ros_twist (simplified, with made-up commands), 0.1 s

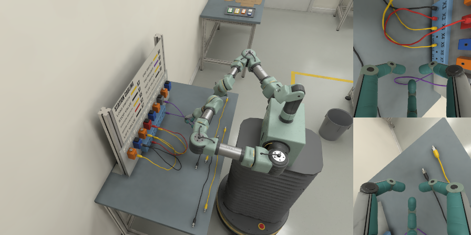R 425 -363 134, 26 -52 -81, -39 71 -58, 31, tips 0 -24 132, 20 12 132, -21 12 133. L 527 -29 145, 57 11 -81, 72 40 56, 31, tips 0 24 133, 20 -12 133, -21 -12 133. Base. Camera 265 911 1299, 23 -62 -75, -95 -31 -3

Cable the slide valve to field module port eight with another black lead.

right_twist: {linear: {x: -0.016, y: -0.002, z: -0.094}, angular: {x: -0.17, y: -0.10, z: -0.27}}
right_gripper: {position: 0.031}
right_thumb: {thumb_x: 0.000, thumb_y: 0.000, thumb_z: 0.000}
right_index: {index_x: 0.000, index_y: 0.000, index_z: 0.000}
right_middle: {middle_x: 0.000, middle_y: 0.000, middle_z: 0.000}
left_twist: {linear: {x: -0.126, y: 0.170, z: -0.061}, angular: {x: 0.15, y: 0.07, z: 0.60}}
left_gripper: {position: 0.034}
left_thumb: {thumb_x: 0.000, thumb_y: 0.000, thumb_z: 0.000}
left_index: {index_x: 0.000, index_y: 0.000, index_z: 0.000}
left_middle: {middle_x: 0.000, middle_y: 0.000, middle_z: 0.000}
cmd_vel: {linear: {x: 0.000, y: 0.000}, angular: {z: 0.00}}
